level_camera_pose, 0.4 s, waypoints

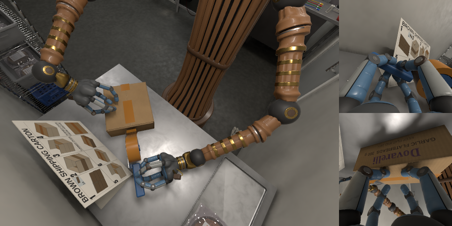R -233 693 378, 66 75 -4, 57 -47 68, 50, tips 0 -34 178, 35 0 179, 0 36 179, -36 0 179. L -70 708 47, -95 -5 -29, -3 -96 26, 18, tips 0 18 173, 21 13 174, 6 -19 174, -13 -14 171. Base. Camera 1700, 8 89 44, 100 -9 0
R442673344566575496557453568050t500500500i500500500m500500500r500500500 L482677262405495471497404526018t500500500i500500500m500500500r500500500 B500500500

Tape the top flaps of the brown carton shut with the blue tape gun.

R442676344566575496557453568070t500481506i520497505 L481677265405495470497403526003t499480486i470468477m500529480r520534484
